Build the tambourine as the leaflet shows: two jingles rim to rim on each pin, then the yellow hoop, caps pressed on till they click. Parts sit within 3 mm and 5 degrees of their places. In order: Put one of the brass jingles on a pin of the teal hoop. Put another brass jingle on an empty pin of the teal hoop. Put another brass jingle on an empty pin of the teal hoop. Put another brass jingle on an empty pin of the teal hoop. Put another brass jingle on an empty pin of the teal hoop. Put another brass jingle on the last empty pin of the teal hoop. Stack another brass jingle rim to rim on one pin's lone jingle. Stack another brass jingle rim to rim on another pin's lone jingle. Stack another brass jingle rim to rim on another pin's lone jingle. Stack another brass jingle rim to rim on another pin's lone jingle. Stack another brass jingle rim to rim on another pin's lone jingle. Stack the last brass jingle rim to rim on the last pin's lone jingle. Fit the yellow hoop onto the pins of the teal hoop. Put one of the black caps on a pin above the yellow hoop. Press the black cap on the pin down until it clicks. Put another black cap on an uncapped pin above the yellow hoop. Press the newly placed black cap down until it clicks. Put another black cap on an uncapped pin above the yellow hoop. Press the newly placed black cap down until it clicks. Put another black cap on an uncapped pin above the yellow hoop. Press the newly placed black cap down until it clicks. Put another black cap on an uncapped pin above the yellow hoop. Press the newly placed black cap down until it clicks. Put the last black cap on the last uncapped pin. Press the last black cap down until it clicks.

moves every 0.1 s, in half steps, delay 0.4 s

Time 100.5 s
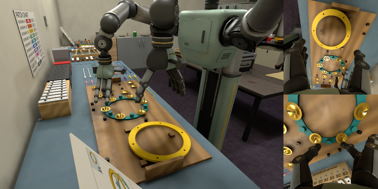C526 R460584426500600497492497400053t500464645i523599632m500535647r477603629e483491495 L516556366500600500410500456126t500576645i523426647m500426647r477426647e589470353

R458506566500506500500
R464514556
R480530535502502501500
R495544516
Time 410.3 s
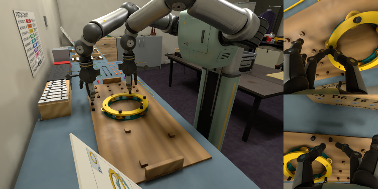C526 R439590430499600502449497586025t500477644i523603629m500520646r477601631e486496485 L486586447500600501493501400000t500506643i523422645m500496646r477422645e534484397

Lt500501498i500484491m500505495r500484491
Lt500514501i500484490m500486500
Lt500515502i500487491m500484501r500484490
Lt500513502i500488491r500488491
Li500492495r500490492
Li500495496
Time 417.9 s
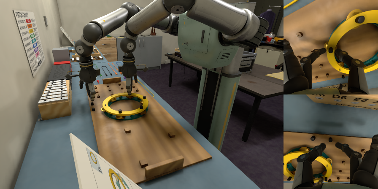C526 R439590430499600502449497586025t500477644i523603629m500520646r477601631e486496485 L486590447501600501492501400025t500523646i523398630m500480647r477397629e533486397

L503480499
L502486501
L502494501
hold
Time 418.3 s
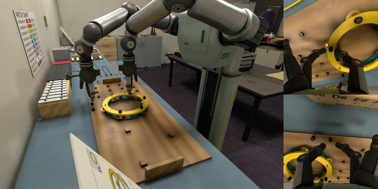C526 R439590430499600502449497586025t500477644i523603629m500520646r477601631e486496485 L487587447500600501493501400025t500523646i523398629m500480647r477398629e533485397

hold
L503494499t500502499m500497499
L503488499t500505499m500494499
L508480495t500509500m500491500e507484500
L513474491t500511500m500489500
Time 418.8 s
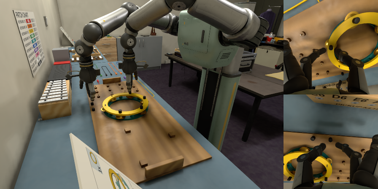C526 R439590430499600502449497586025t500477644i523603629m500520646r477601631e486496485 L487585447501600501493501400025t500523646i523398629m500480647r477398629e534484397

L522478481500498500500t500512500m500488500
L534486469t500513500m500488500
L539492461502498501500t500513500m500488500
L541496458t500513500m500488500
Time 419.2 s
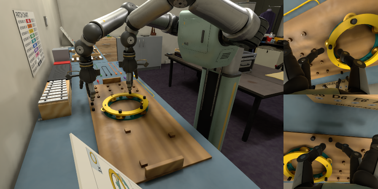C526 R439590430499600502449497586025t500477644i523603629m500520646r477601631e486497485 L487582446500600501492501400036t500528645i523398629m500474646r477398629e535482396

L541498458501498498500t500513500m500487500
L543498459501498498500t500513500m500487500
L543498459t500514500m500487500
L542498460500498500500e534494458
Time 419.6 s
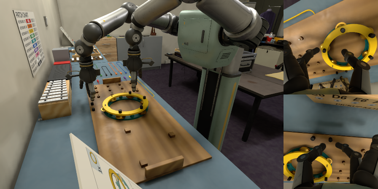C526 R439590430499600502449497586025t500477644i523603629m500520646r477601631e486497485 L494580439500600501494501400063t500541645i523397629m500460647r477398629e540479388

L540498464m500495500e534494462
L536496466503498499500e531498463
L531496470e528500468
L528496475
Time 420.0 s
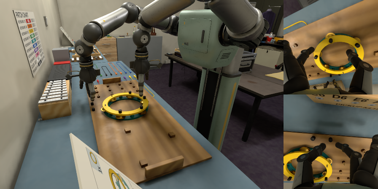C526 R439590429499600502449497586025t500477644i523603629m500520646r477601631e486497485 L503580430500600502495502400092t500555645i523397629m500445647r477398629e547479377

L521498482
L514498490
hold
hold
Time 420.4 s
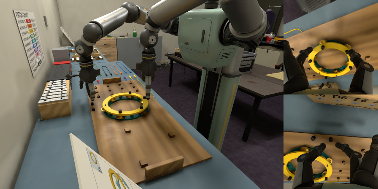C526 R439590429499600503449497586025t500477644i523603629m500520646r477601631e486496485 L510579423500600504496504400099t500559645i523397629m500442647r477398629e554477369

hold
hold
hold
hold
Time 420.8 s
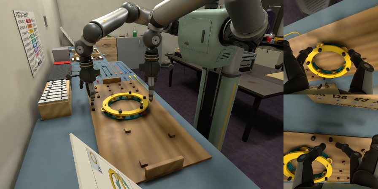C526 R439590429499600503449497586025t500477644i523603629m500520646r477601631e486497485 L512579420500600504496504400100t500560645i523397629m500442647r477398629e557477366

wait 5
R503500502 L501498503
R503502502
R502506504
R502508504
R502512504
R502512504
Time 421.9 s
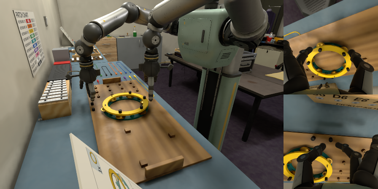C526 R439590429499600503449497586025t500477644i523603629m500520646r477601631e486497485 L512579420500600503496503400100t500560645i523397629m500442647r477398629e557477367

R501514506
R502514504
R502516504
R502514501
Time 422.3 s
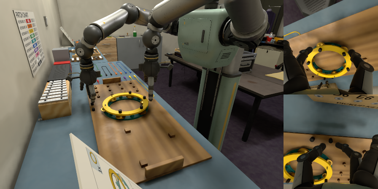C526 R439592430499600503449497586025t500477644i523603629m500520646r477601631e486498485 L512579421500600503496503400100t500560645i523397629m500442647r477398629e557477367

R502510501e500524493
R503508502e500524493
R502508504e502518494
R502504504e502510494
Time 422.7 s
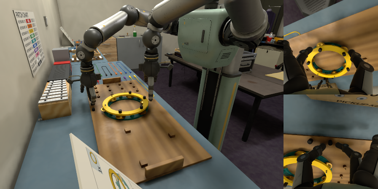C526 R439596430499600503449497586025t500477644i523603629m500520646r477601631e485500485 L512579421500600503496503400100t500560645i523397629m500442647r477398629e557477367

hold
hold
hold
hold
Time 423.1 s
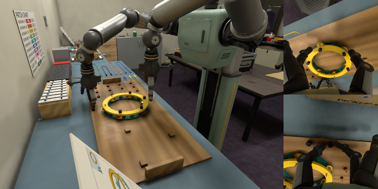C526 R439598430499600503449497586025t500477644i523603629m500520646r477601631e485503485 L512579421500600503496503400100t500560645i523397629m500442647r477398629e557477367

Rt500500501
hold
Rt500499501
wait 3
R501502503
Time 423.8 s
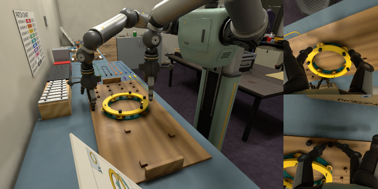C526 R439598430499600502449497586025t500478645i523603629m500520646r477601631e485503485 L512579421500600503496503400100t500560645i523397629m500442647r477398629e557477367

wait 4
Rt500498500
hold
hold
hold
R502504501
hold
Rt500498501
hold
hold
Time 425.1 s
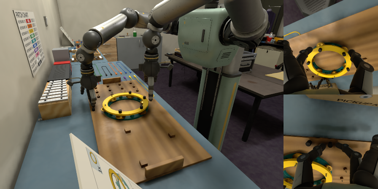C526 R439598430499600502449498586025t500477645i523603629m500520646r477601631e485503485 L512579421500600503496503400100t500560645i523397629m500442647r477398629e557477367

hold
hold
Rt500498502
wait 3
R501506503t500501500m500499500r500502498
Rt500505500m500496500
Rt500506500
Rm500496500r500502498
Rt500506499m500496500
Rt500506499m500496500
Rm500496500
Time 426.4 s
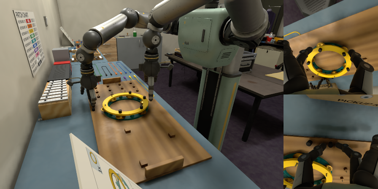C526 R439598430499600502449498586023t500479645i523603629m500519646r477601631e485503485 L512579421500600503496503400100t500560645i523397629m500442647r477398629e556477367

Rt500505500m500496500
Rt500501500m500499500
Rt500503499i500498502m500495498r500501499
Rt500505498i500495504m500491496r500498502
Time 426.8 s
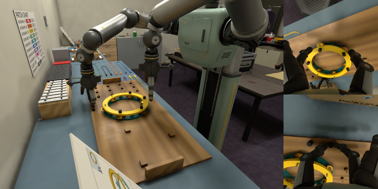C526 R439598429499600502449498586014t500483645i523603629m500515646r477600631e485503485 L512579420500600503496503400100t500560645i523397629m500442647r477398629e557477367

R501506506502500501500i500494505r500495504
Rt500506498i500494505r500493505
Ri500494505r500494505
R501502506i500494505r500494504
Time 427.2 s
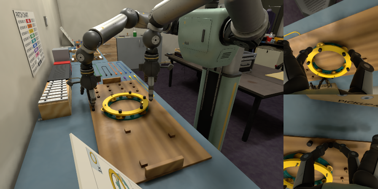C526 R439598429499600502449498586011t500484645i523602629m500513647r477600631e485503485 L512579420500600503496503400100t500560645i523397629m500442647r477398629e557477367

R501498506i500493505r500493504
R501494506i500493504r500495503
R504488505i500494504r500495503
R505486503i500494503r500494503
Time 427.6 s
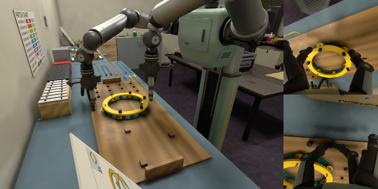C526 R439598429499600502449498586010t500485645i523597634m500512646r477594636e485503485 L512579420500600503496503400100t500560645i523397629m500442647r477398629e557477367

R503488502i500494503r500495503
hold
Rt500506498i500496502r500497501
hold
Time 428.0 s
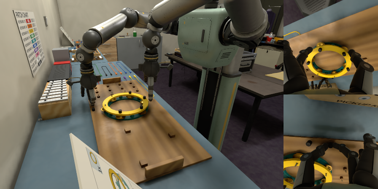C526 R439597430499600503449497586009t500485645i523588640m500512646r477587640e485502485 L512579421500600503496503400100t500560645i523397629m500442647r477398629e557477367

hold
hold
R503494502
R503488502
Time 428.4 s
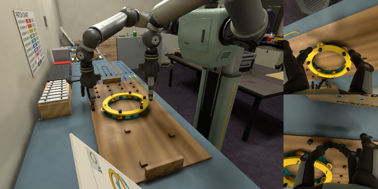C526 R439596430499600503449497586009t500485645i523581643m500512646r477581644e485502485 L512579420500600503496503400100t500560645i523397629m500442647r477398629e557477367

R503480502
R503474502
R502468504
R504462505
R513462506500504500500
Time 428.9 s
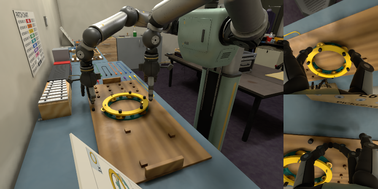C526 R439594430499600503449497586009t500485645i523580644m500512646r477580644e485501485 L512579420500600503496503400100t500560645i523397629m500442647r477398629e557477367

R524468511500506500500
R535480516500506500500
R545492519500508500500
R550498518500508500500
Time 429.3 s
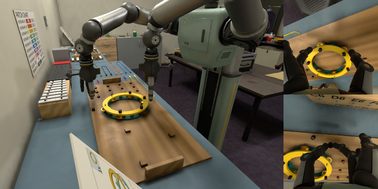C526 R439587430499600503449497586009t500485645i523580644m500512646r477580644e486497486 L512579420500600503496503400100t500560645i523397629m500442647r477398629e557477367

R550498518500506500500
R549496517501506498500
R547496516501508498500e498490522
R543498514500506500500e501484517
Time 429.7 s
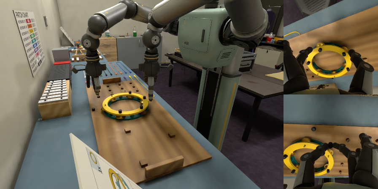C526 R447584433498600503454497589009t500485645i523580644m500512646r477580644e483491493 L512579421500600503496503400100t500560645i523397629m500442647r477398629e557477367

R541500514e499488516
R532504513500502500500e498496511
R523510508 L502500501
R512510503
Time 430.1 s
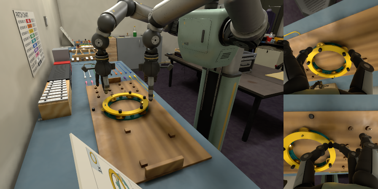C526 R457584436499600503459497591009t500485645i523580644m500512646r477580644e481489501 L512579421500600503496504400100t500560645i523397629m500442647r477398629e557477367

R506508502
R502504501
R501500503
hold
